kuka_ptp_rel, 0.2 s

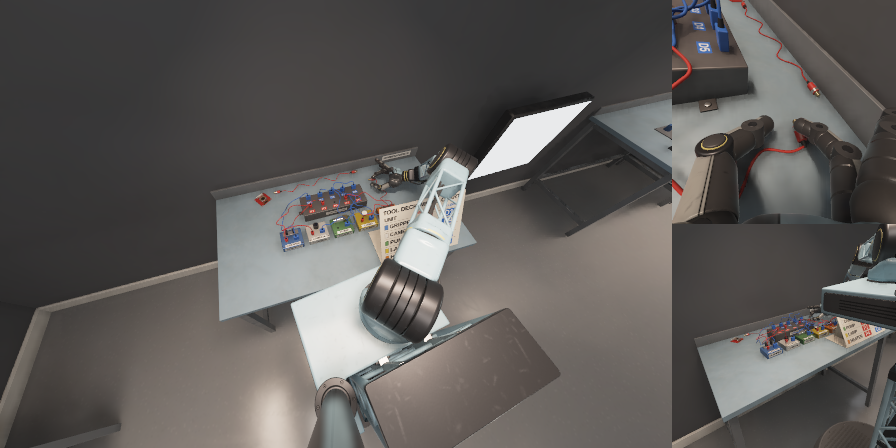R joints 54 89 14 56 53 63 -62, 775 -406 889, 59 65 -48, 80 -55 23, 26, tips 0 -26 176, 30 124 158, 0 24 178, -30 125 157. Torso joints 756. Camera 4 176 1893, 49 -21 -85, -40 -92 0

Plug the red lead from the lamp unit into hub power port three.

GRIP(19.0)
SET_thumb({thumb_x 0.0, thumb_y 23.0, thumb_z -6.6})
SET_index({index_x 0.0, index_y 1.9, index_z -1.9})
SET_middle({middle_x 0.0, middle_y 12.2, middle_z 1.8})
SET_ring({ring_x 0.0, ring_y 1.8, ring_z -0.8})
